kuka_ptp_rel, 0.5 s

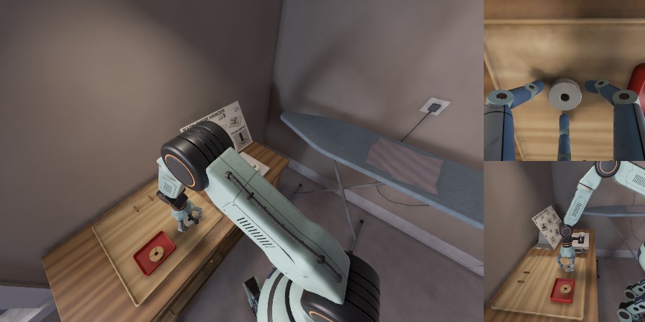R joints -32 49 97 -9 28 -45, 417 281 33, 0 -1 -100, 8 100 -1, 71, tips 0 -44 146, 38 22 146, -37 21 146. Torso joints 282. Base. Camera 43 177 790, 60 -27 -75, -42 -91 0

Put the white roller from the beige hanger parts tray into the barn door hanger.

PTP_REL {A1 0.09, A2 1.38, A3 -0.46, A4 -0.27, A5 -0.93, A6 0.21}
GRIP(71.4)
